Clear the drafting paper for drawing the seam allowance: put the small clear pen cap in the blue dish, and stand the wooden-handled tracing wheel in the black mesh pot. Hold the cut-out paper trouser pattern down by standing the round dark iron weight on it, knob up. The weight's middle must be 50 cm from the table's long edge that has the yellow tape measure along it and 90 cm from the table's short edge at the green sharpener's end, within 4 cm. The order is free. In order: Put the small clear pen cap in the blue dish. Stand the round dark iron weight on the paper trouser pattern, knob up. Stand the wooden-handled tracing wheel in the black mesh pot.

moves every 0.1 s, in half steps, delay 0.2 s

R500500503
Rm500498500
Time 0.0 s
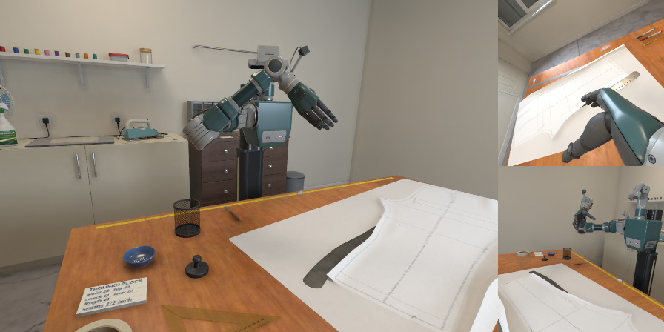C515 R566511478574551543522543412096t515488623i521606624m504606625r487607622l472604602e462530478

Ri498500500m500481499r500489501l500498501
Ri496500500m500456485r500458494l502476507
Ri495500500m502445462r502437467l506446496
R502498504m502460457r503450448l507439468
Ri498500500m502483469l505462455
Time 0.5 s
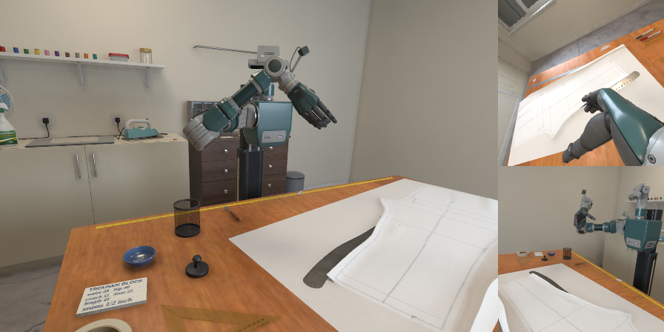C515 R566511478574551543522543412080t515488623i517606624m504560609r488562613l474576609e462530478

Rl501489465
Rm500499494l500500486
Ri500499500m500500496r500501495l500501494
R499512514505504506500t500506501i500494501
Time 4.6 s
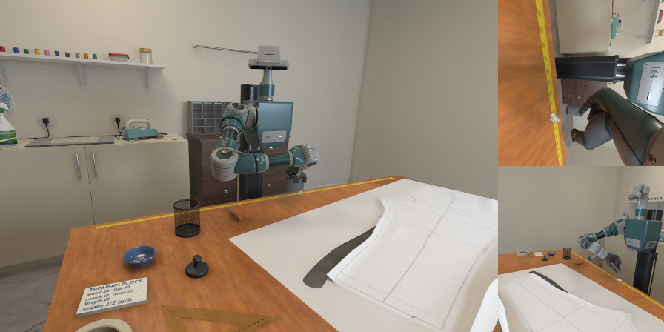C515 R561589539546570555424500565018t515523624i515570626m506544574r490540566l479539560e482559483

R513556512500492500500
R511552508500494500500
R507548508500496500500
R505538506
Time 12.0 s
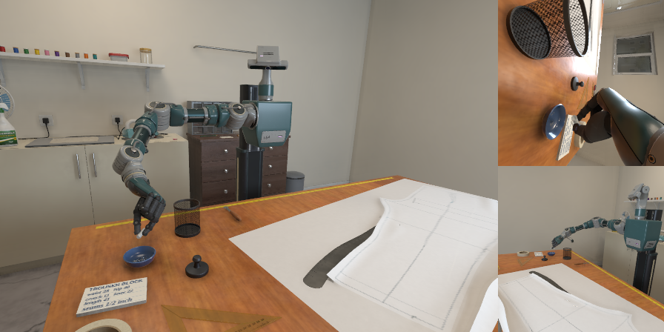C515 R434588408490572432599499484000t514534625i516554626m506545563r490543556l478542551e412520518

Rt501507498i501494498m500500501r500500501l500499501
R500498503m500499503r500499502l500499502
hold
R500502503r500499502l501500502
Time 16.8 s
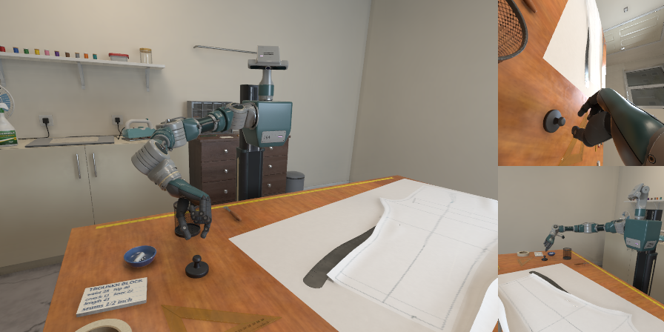C515 R472583400512586450597500523011t515529624i515565625m507544574r490540566l479539560e432535495

Rt500498501i500502501m500500501
Rt500490502i500511502m499498510
Rt500477502i502520503m498510532
Rt501470500i505531500m498542547
Rt501471497i507527497m499555538
Rt500481496i506518496m502544516
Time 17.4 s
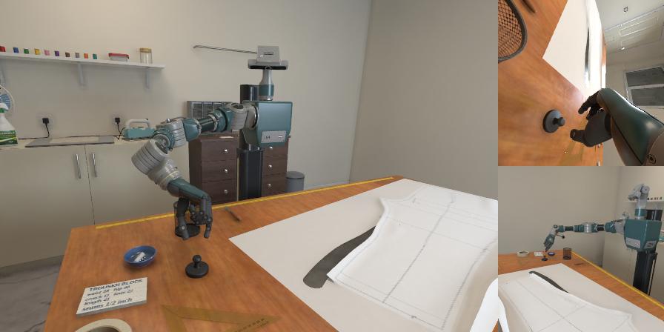C515 R472583400512586450597500523036t515513627i516582628m505547598r490540566l479539560e432535495

Rm502521502
Rt500496499m501513500
Ri501503499m500509500
R500500503t500506501i501499500m500498499
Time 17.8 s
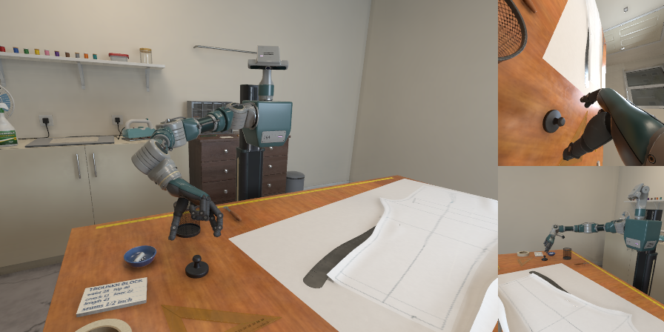C515 R472583400512586450597500523096t515489623i523603625m506599625r490540566l479539560e432535495

R503510500t500512501i500493500m500489499
R504524498t500513501i500489500m500488500
R505534496t500512500i500491499m500488500
R505538496t500512500i500491499m500487500
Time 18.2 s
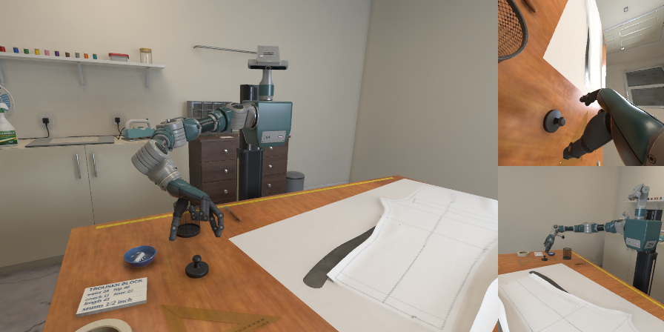C515 R471584399512586450597500523090t515494624i524600626m506599625r490540566l479539560e432535495

R504538498t500513500i500488500m500488500
R502538497t500513500i500487500m500488500
R502536497t500510500i500487500m500490500
R502534497t500502500i500495500m500495500
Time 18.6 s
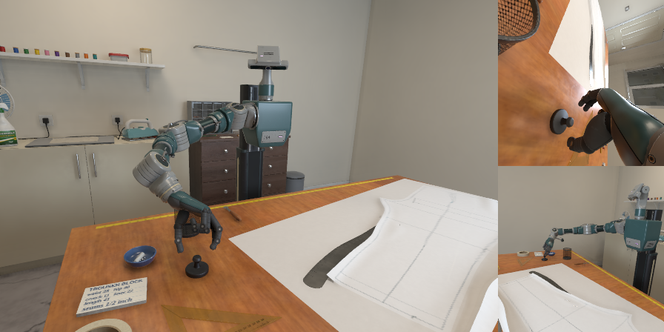C515 R472592398512586450597500523055t515512624i523584625m506582625r490540566l479539560e436539493

R501522498t500502500i500496500m500497500
Rt500500499i500499500
Rt500505499i500497500m500497500r500500499l500500499
Rt500502500i500499500m501500500r499500500l501500500
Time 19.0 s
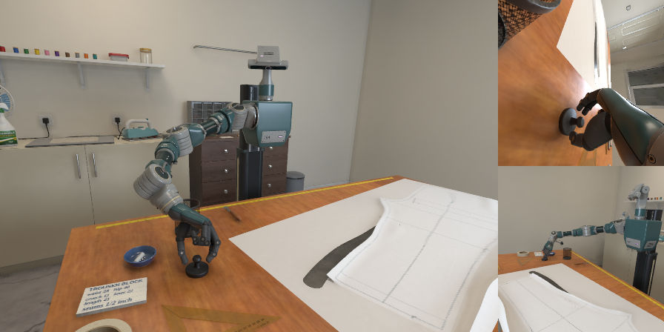C515 R472599397512586450597500523041t515518624i523575625m506574625r490540566l479539560e438541492

Rt500503500i500499500m500499500
Rt500499500m500501500r500500501
Rt500499500
R502498501
R503498500
R503496500
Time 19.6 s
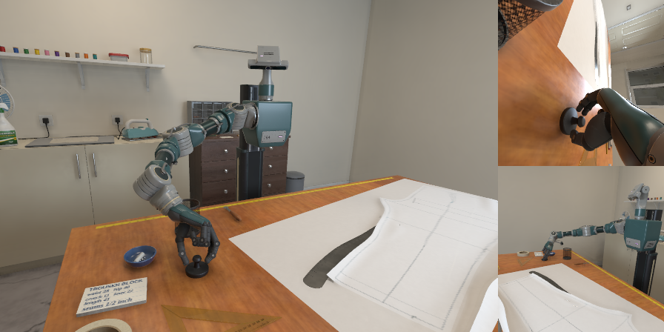C515 R472599397512586450597500523037t515521624i523573625m506573625r490540566l479539560e438541492

hold
hold
R502498504
Rt500501500i500499500m500499500
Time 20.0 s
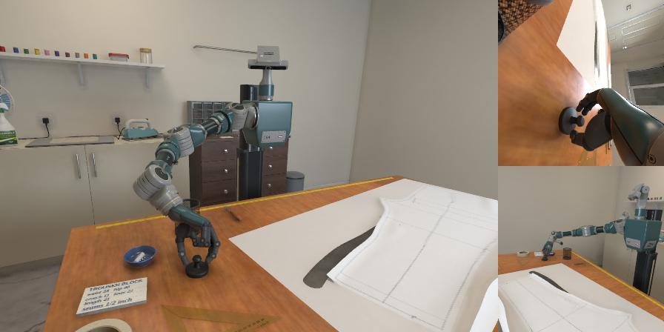C515 R473599396512586450597500523038t515520624i523573625m506573625r490540566l479539560e439541491

Rt500504500i500496500m500495500
hold
Rt500503500i500496500m500495500
Rt500503500i500496500m500495500
Ri500496500m500495500
Rt500503500i500496500m500495500
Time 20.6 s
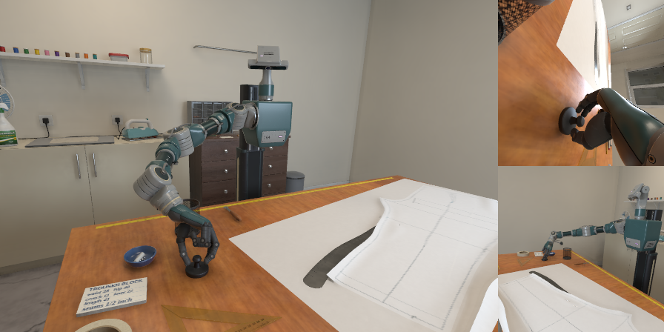C515 R473599396512586450597500523029t515524624i523569625m506568625r490540566l479539560e439541491

Rt500503500i500496500m500495500
Rt500503500i500496500m500495500
Rt499503500i500496500m500495500
Rt499503500i500496500m500495500
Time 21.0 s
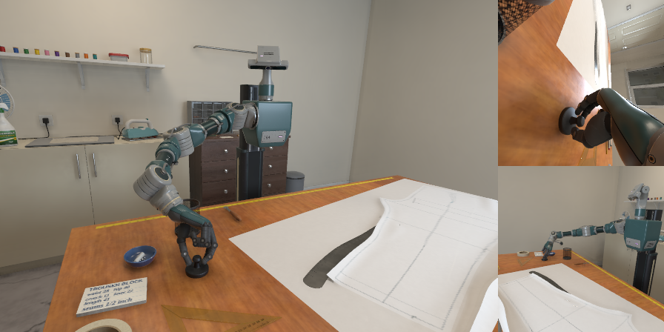C515 R473599396512586450597500523020t516528624i523563625m506561625r490540566l479539560e439541491

Rt500504500i500496500m500499500
Rt500504500i500495500
Rt500504500i500495500m500501499
Rt500501500i500499500m500498499
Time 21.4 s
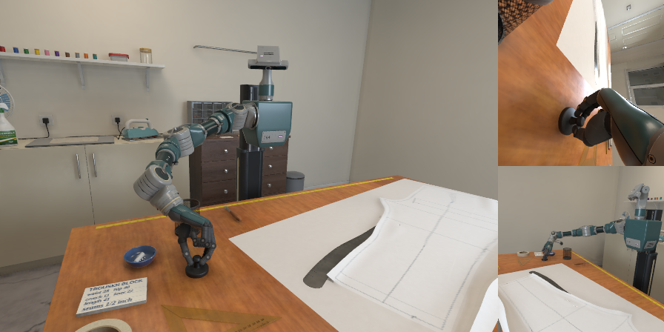C515 R473599396512586450597500523012t515531624i523559625m506558626r490540566l479539560e439541491

R500492503t500504499i499498499m500496499r500500499l500500499
R500486503t501508497i499497498m500494498r500500497l500500497
R499476502t501509497i499496498
R502466501i499496498r500500497l501500497
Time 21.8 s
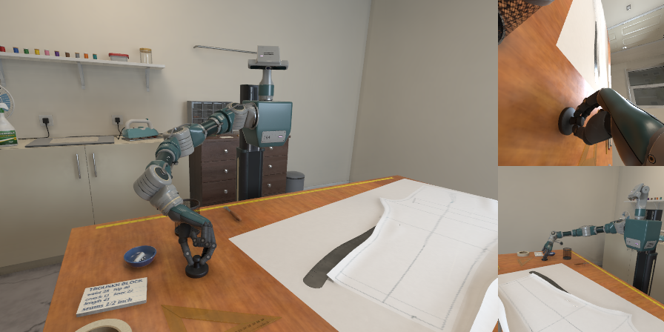C515 R473598396512586450597500523010t515532624i523557626m506558625r490540566l479539559e439541491

R500460503t500507498i499495498r500500497l501500498
R502460504r500500497l501500498
R499470504r500500497l500500498
hold
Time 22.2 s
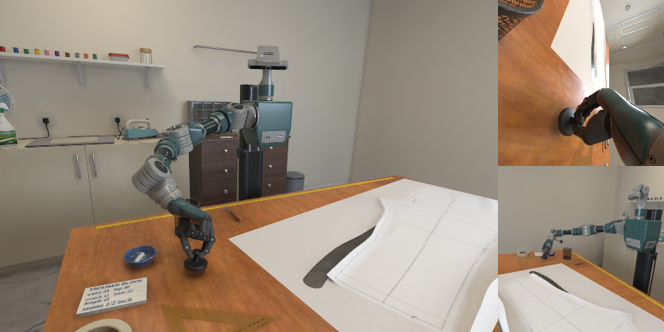C515 R472592396512586450597500523008t516534624i523558625m507557625r490540562l479539556e438538492

Rr500501497l500500498
hold
R504496505
R517492507t499507498r499501498l500501499
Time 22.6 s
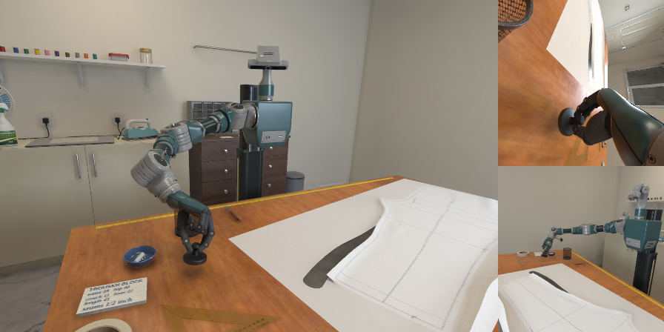C515 R472590396512586450597500523008t516534624i523558625m507557625r491541558l479540553e437538492

R535488513
R563488522
R585490530r500502499l500501499
R603492536e497494500
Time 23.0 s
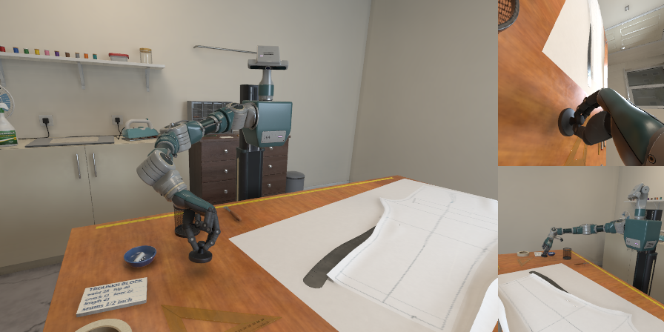C515 R479589397512586450597500523008t515534624i523558625m507557625r490542556l479540552e436538493

R610494536
R613494539
R612494540
R612494537500502500500
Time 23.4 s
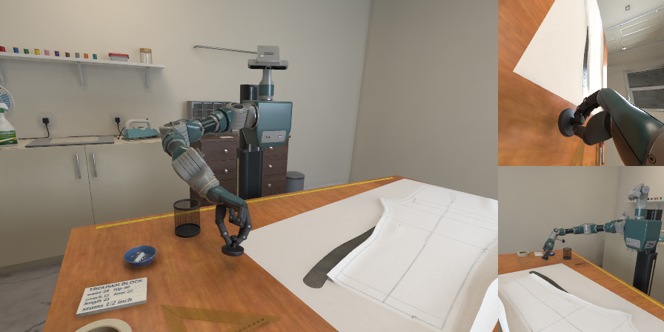C515 R501588404511586450597500523008t515534624i523558625m506556625r490543556l478541551e436537492

R614496534
R615498533
R614498534
R611496535
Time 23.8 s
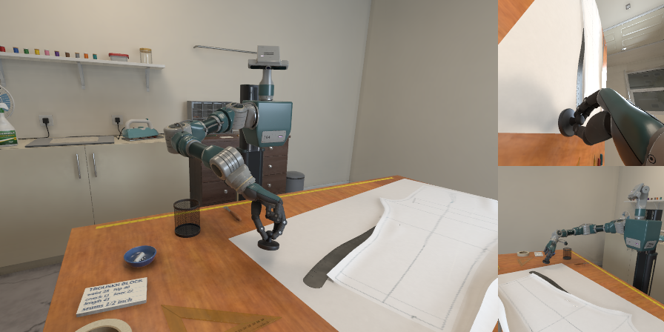C515 R521588410511586450598500522008t515534624i523557625m506556625r490543556l478541551e440537490

R610496536
R611496535498500499500
R611498535e565502473
R615496533e576500471
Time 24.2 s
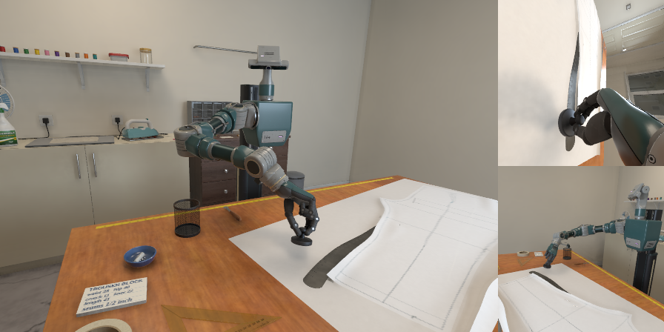C515 R547588418511586450598500522008t515534624i523557625m506556625r490543556l478541551e453539483

R616498531e583502474
R615496533e585504478
R613494536e586504484
R610492539t501507498i499494498e588502488
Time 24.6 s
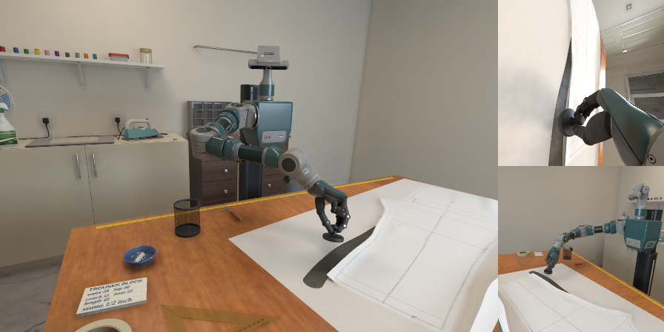C515 R571588424511586450598500522008t515534624i523557625m506556625r490543556l478541551e470539478

R612490540e593498492
R611490542498502499500
R608490542
R599494538
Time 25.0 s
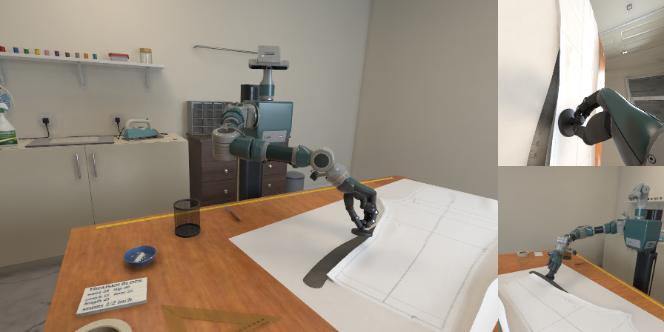C515 R594587431511586450598500521008t515534624i524557625m506556625r490543556l478541551e489539476

R591500535500500500500
R579512531
R568524525
R543536516
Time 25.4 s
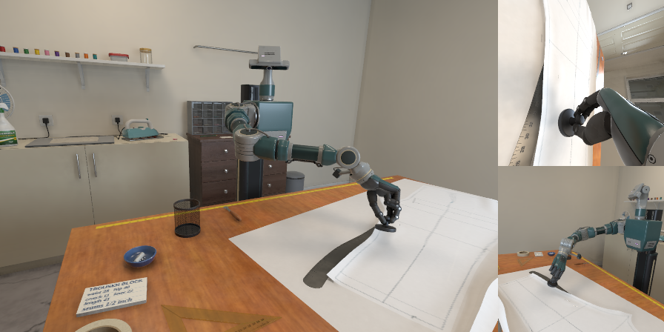C515 R613588438511586450598500521007t515534624i524557625m506556625r490543556l478541551e506540478

R516540509
R498536503
R497526500
R499514502
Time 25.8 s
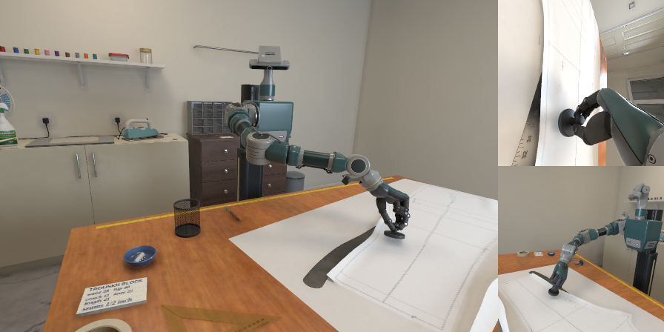C515 R618596440511586450598500521007t515534624i524557625m506556625r490543556l478541551e512544481

hold
hold
hold
R500502503i499495499m500498500
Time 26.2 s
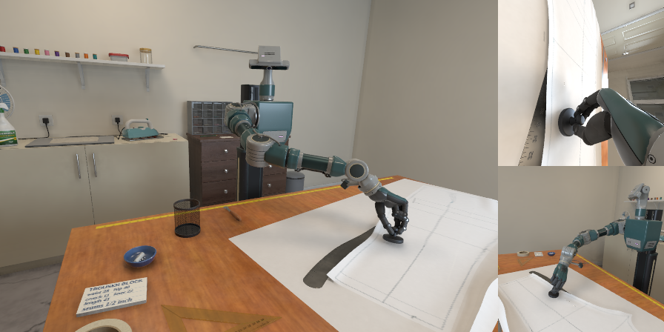C515 R618598440511586450598500521007t515534624i524557625m506556625r490543556l478541551e512545481

Rt501503500i500498500m500499500
Rt500499500i500501500m500501500
Rt500499500
Rt500498499i500502499m500502499
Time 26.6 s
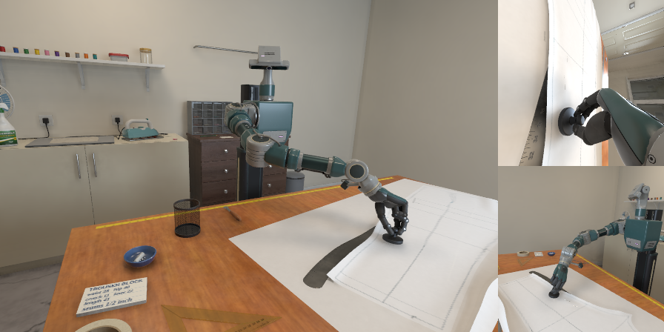C515 R618598440511586450598500521009t515533624i524558625m506556625r490543556l478541551e512545482

Rt500498500i500502500m500503500
Rt500496500i500505500m500506500
Rt500489500i500511500m500513500r500499502l501498503
Rt500488500i500512500m500513500r500498506l501498505
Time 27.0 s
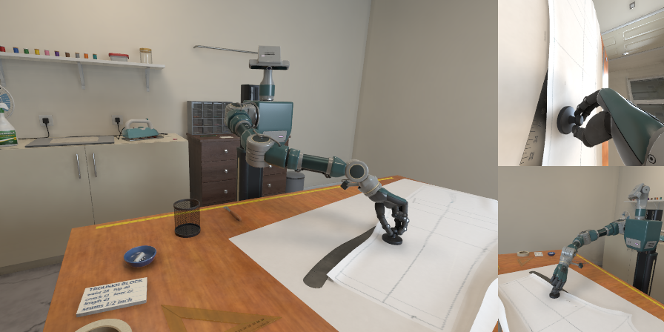C515 R618598440511586450598500521016t515529624i524561625m507560625r490543556l478541551e512545482

Rt500493500r500499504l500499504
Rt500499500r500499506l500500502
Rr500499505l500500502
R499496504m500501500
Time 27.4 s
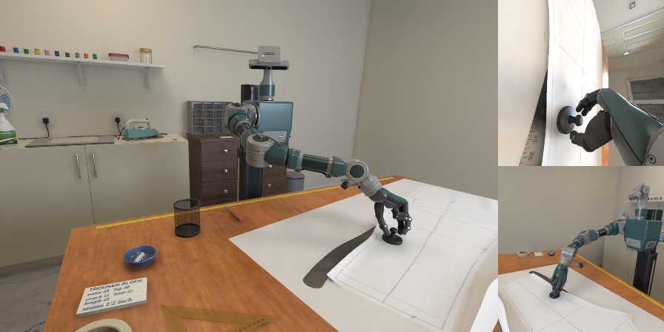C515 R618598440511586450598500521038t515519624i524573625m507573625r490541561l478540556e512545482

R497478508l500500502e498484493
R495454511r500500501l500500502
R480430517502498501500
R458418524504496501500
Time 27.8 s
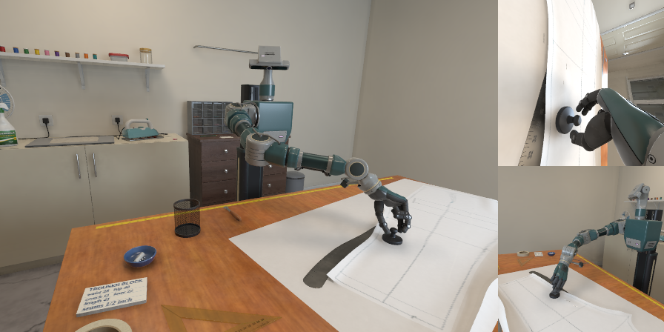C515 R617594441511586450598500521038t515520624i524573625m507573625r490540565l478539558e511542480

R429434525506494502500l501500501
R408466524508494503500
R395492525508494503500e396496490
R391498527508494503500e391494497
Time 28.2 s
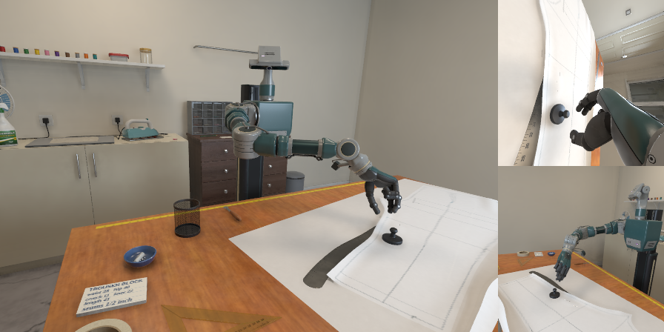C515 R604581445512587453597500524038t515520624i524573625m507573625r490540566l479539559e496537476

R387500529508494503500e390494504
R387498529508494503500
R389500525508494503500
R391504524508494503500
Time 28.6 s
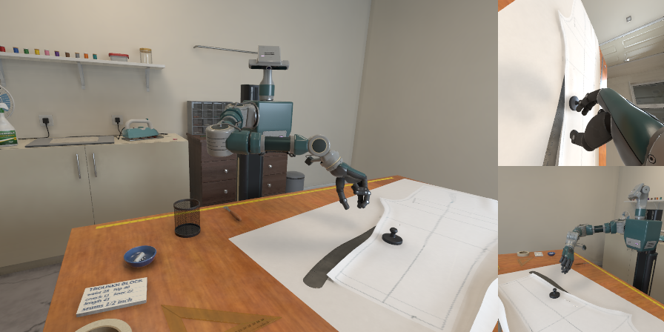C515 R582581450513590457596500528038t515520624i524573625m507573625r490540566l479539559e473536476

R393504523509494504500
R395500522509494504500
R396498523508492503500
R394500526508494503500
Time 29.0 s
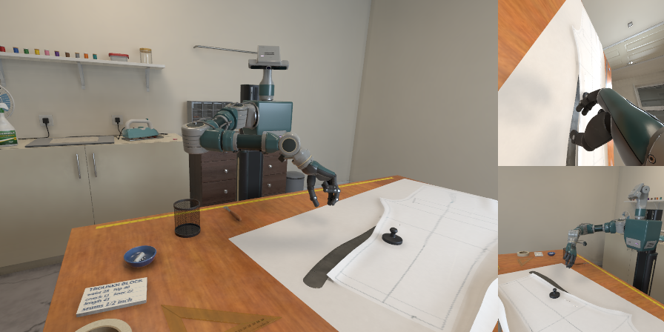C515 R560581455513592463595500532038t515520624i524573625m507573625r490540566l479539559e453535482

R394504526508494503500
R394504526508494503500
R395504525508494503500
R395500525508494503500
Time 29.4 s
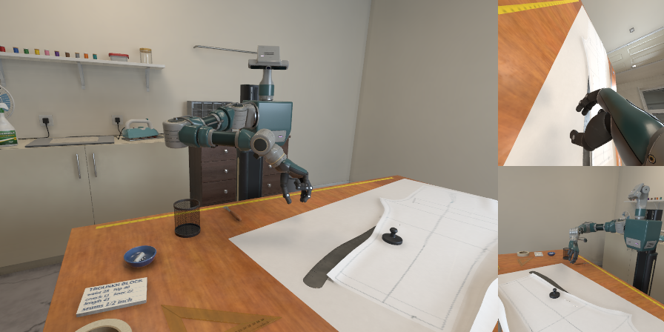C515 R538582459513594467593500537038t515520624i524573625m507573625r490540566l479539559e434532493

R394502526508494503500
R395502527506494505500
R397502529506494505500
R399502525508494503500
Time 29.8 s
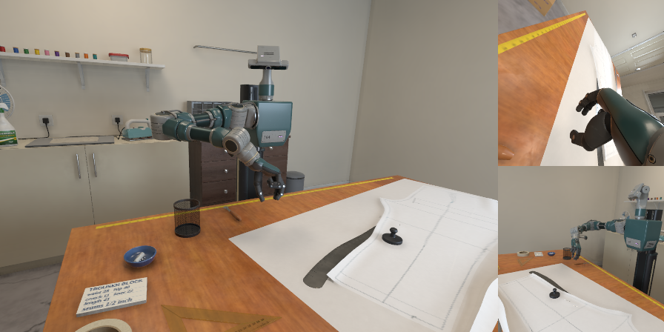C515 R516582465512595472591500541038t515520624i524573625m507573625r490540566l479539559e420526506

R412512522506494502500
R429524519
R457524515
R481514509502500501500
